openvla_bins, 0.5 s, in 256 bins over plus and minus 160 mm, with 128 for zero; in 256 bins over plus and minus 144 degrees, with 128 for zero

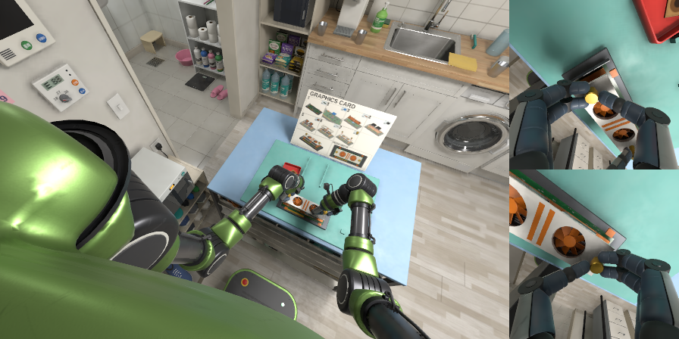R 299 189 909, 0 52 85, 98 -17 11, 10, tips 0 -13 130, 12 13 131, -12 14 131. L 157 121 952, 0 53 85, 90 -37 23, 10, tips 0 14 130, 12 -14 131, -12 -13 131. Base. Camera 948, 0 -53 -85

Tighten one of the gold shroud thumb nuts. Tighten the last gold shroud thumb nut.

129 127 130 128 157 174 0 128 133 123 128 121 125 128 120 124 128 130 126 128 157 174 0 128 124 123 128 136 125 128 130 126 128 128 128
